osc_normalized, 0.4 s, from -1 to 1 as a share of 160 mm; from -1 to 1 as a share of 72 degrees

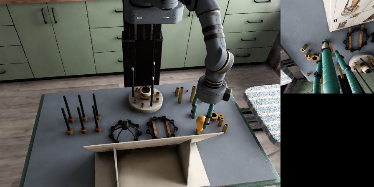R 635 222 101, 0 0 -100, 56 -83 0, 60. Base. Camera 1279 -61 863, -72 3 -69, 3 100 1

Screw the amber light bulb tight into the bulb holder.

[-0.001, 0.001, -0.112, 0.000, 0.000, 0.000, 0.07, 0.000, 0.000, 0.000]
